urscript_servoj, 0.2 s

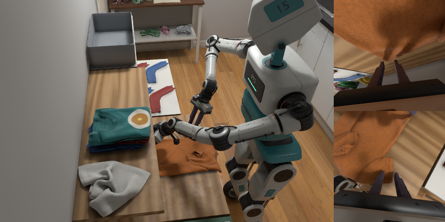R joints 51 64 -93 132 -148 62 57, 348 -201 795, 34 15 -93, 41 -91 0, 36. L joints 68 -4 -105 53 -143 34 61, 637 -124 796, 61 -35 -71, 50 86 0, 36. Torso joints 399. Base. Camera 683 1021 2006, -11 -74 -66, -99 15 0
servoj([0.8877, 1.1178, -1.6214, 2.3120, -2.5886, 1.0792, 0.9924]) # right
rq_move(184) # right
servoj([1.1834, -0.0723, -1.8352, 0.9196, -2.5035, 0.5869, 1.0689]) # left
rq_move(184) # left
set_torso([0.399])
set_base([0.000, 0.000, 0.0000])

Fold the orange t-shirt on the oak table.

servoj([0.8885, 1.1185, -1.6207, 2.3123, -2.5871, 1.0792, 0.9922]) # right
servoj([1.1839, -0.0723, -1.8352, 0.9175, -2.4969, 0.5837, 1.0637]) # left
